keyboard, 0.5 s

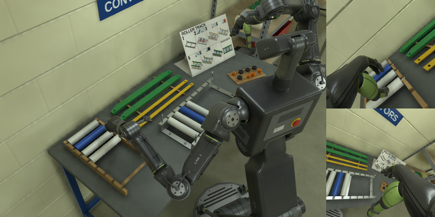R 333 634 1075, 0 100 0, -43 0 90, 96, tips 15 -12 123, 21 106 124, 4 106 125, -13 107 122, -28 104 102. L -221 1016 891, -20 95 24, 62 31 -72, 43, tips 15 -18 124, 24 -75 126, 6 -76 125, -10 -40 66, -21 -39 60. Base. Camera 1156, 0 70 72, 100 0 0

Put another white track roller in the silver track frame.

L> a51 f58 s27 i2 q9 j2 x1
